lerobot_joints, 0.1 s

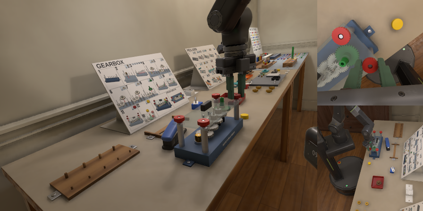R joints 44 30 110 0 40 -155, 279 -299 116, 0 0 -100, -93 -37 0, 27. Torso joints 471. Base. Camera 437 336 287, 14 -95 -28, -99 -11 -12
{"j1.pos": 43.7, "j2.pos": 30.1, "j3.pos": 110.1, "j4.pos": 0.0, "j5.pos": 39.9, "j6.pos": -155.4, "grip.pos": 24, "t1.pos": 471.1, "forward.pos": 0.0, "left.pos": 0.0, "turn_left.pos": 0.0}

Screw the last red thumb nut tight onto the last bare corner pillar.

{"j1.pos": 43.8, "j2.pos": 30.1, "j3.pos": 110.1, "j4.pos": 0.1, "j5.pos": 39.9, "j6.pos": -149.5, "grip.pos": 14, "t1.pos": 471.0, "forward.pos": 0.0, "left.pos": 0.0, "turn_left.pos": 0.0}
